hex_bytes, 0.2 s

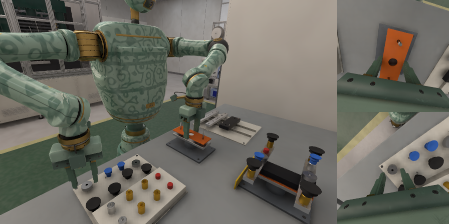R -226 352 344, 1 100 0, 91 0 41, 41. L 99 321 567, 1 100 1, 69 -1 72, 55. Base. Camera 393, 1 38 92, 100 -2 0

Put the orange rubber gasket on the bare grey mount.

800800800800800800A0E8017FC87980080080094F800800800
